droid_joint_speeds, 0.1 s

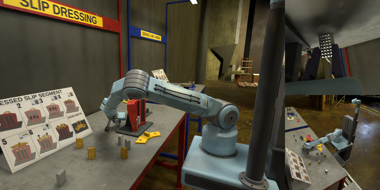R joints -41 67 -57 94 8 31 59, 666 -47 40, 27 -64 -72, 92 39 0, 25. Torso joints 479. Base. Camera 66 818 440, 41 -88 -22, -91 -42 0

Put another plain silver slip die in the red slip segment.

[-0.02, -0.08, -0.11, -0.34, -0.20, 0.48, -0.12, 1.00, 0.000, 0.000, 0.000, 0.00]
